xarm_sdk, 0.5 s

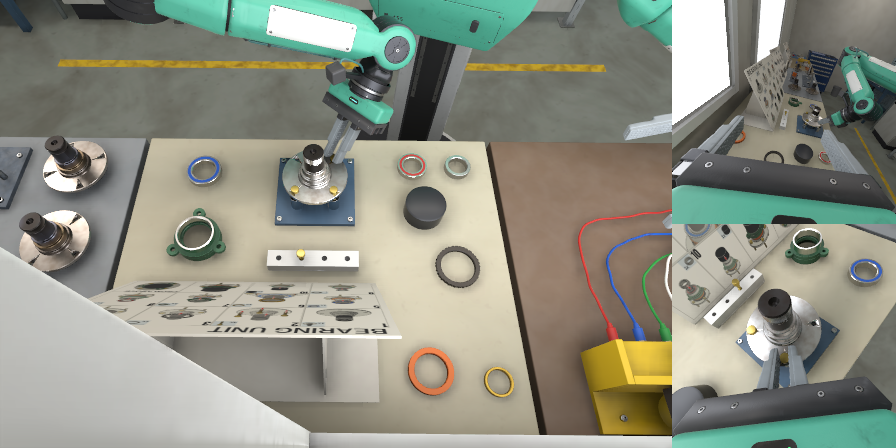R 443 -97 78, 58 -24 -78, -38 -92 0, 13. L 502 320 306, 40 -89 -24, -91 -41 3, 110. Camera 891 64 717, -43 -15 -89, -34 94 0
right.set_servo_cartesian([442.9, -97.4, 78.5, -179.8, -38.8, -22.7])
right.set_gripper_position(102)
left.set_servo_cartesian([501.6, 320.2, 305.6, 172.9, -75.8, -58.7])
left.set_gripper_position(850)

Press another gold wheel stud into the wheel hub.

right.set_servo_cartesian([443.0, -98.2, 77.8, -179.9, -38.5, -22.6])
right.set_gripper_position(187)
left.set_servo_cartesian([501.6, 320.3, 306.0, 173.2, -75.8, -58.9])
